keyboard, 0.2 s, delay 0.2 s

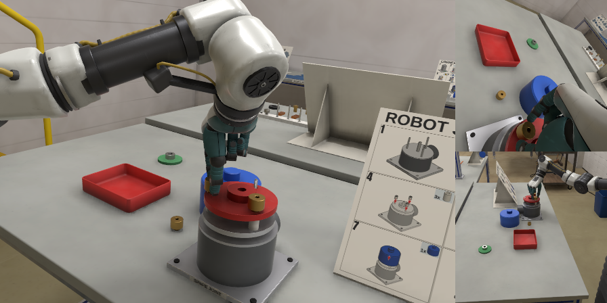R -5 233 524, 0 100 1, -16 -1 99, 17, tips 16 24 124, 15 68 125, 6 44 65, -10 42 58, -22 41 52. Base. Camera 387, 3 33 94, 100 -8 0

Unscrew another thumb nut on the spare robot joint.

> f1 w1 e5 middle 0 1 3
